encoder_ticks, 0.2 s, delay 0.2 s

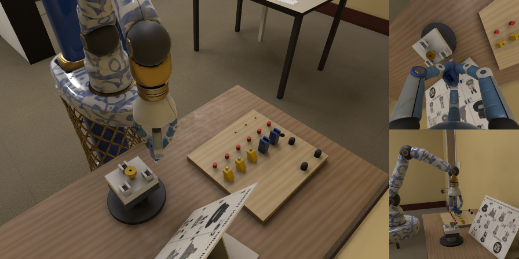R joints 4 17 -10 104 0 59 -40, 479 -100 207, 0 -5 -100, 89 46 -3, 16, tips 0 -19 146, 9 6 143, -16 10 145. Torso joints 570. Base. Camera 873 -322 704, -54 45 -71, 66 75 -2
2088,2240,1939,3232,2044,2716,1591,16,0,-19,146,9,6,143,-16,10,145,570,0,0,2048

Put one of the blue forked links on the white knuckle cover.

2188,2271,1904,3225,2051,2686,1468,1,0,-2,137,6,3,141,-1,-10,131,570,0,0,2048
